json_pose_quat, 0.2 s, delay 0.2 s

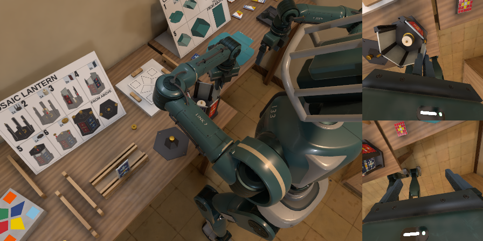R 343 -293 233, 0 0 -100, 0 -100 0, 110. L 388 -69 164, 0 0 -100, -42 -91 0, 5. Base. Camera 18 544 1039, 34 -38 -86, -67 -74 6
{"right": {"position": [0.343, -0.293, 0.233], "rotation": [0.000, -1.000, 0.000, 0.000], "gripper": 0.110}, "left": {"position": [0.388, -0.069, 0.164], "rotation": [0.001, -0.977, 0.214, 0.000], "gripper": 0.005}, "base": [0.000, 0.000, 0.000]}

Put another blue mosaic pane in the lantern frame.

{"left": {"position": [0.389, -0.070, 0.154], "gripper": 0.000}}
